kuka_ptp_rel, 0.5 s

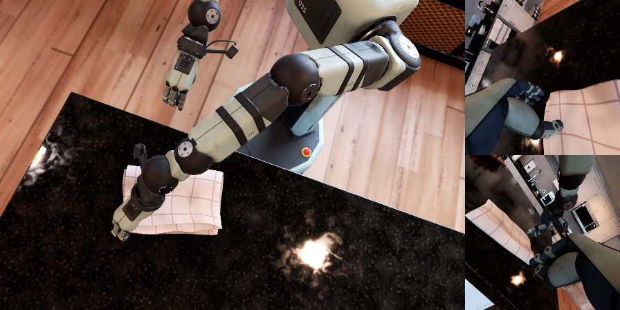R joints 111 22 78 109 37 26 -54, 527 74 1032, 33 21 -92, 65 65 38, 0, tips 12 40 98, 21 42 106, 3 38 104, -11 42 102. L joints 114 -4 -21 48 -14 -35 24, 710 258 961, -11 2 -99, -97 -24 11, 54, tips 16 -16 104, 17 -83 105, 3 -82 105, -11 -82 102. Torso joints 712. Camera 664 410 1765, -25 -22 -94, -89 44 13

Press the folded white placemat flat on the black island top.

R: GRIP(0.6)
L: PTP_REL {A1 -3.14, A2 2.73, A3 -3.10, A4 -5.50, A5 -8.71, A6 2.92, A7 -14.18}
L: GRIP(48.0)
L: SET_thumb({thumb_x -0.7, thumb_y -6.7, thumb_z -1.0})
L: SET_index({index_x -0.2, index_y 8.9, index_z 0.1})
L: SET_middle({middle_x 0.0, middle_y 6.8, middle_z -1.0})
L: SET_ring({ring_x 0.0, ring_y 10.0, ring_z 0.0})
